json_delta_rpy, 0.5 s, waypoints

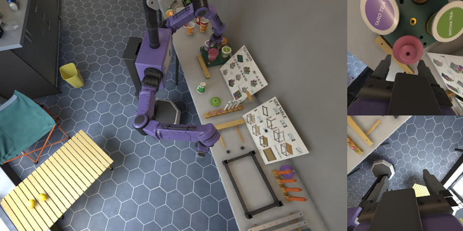R 412 -574 432, 0 0 -100, 0 -100 0, 94. L 470 416 181, 0 0 -100, 92 -38 0, 74. Base. Camera 306 -788 1264, -7 40 -91, 99 17 0

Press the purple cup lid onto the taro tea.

{"right": {"position": {"x": -0.2, "y": -0.1, "z": 0.1}}, "left": {"position": {"x": -68.5, "y": -50.0, "z": 14.9}, "rotation": {"roll": -0.1, "pitch": 0.1, "yaw": 0.0}}, "base": {"forward": 0.1, "left": 0.0, "turn_left": 0.0}}
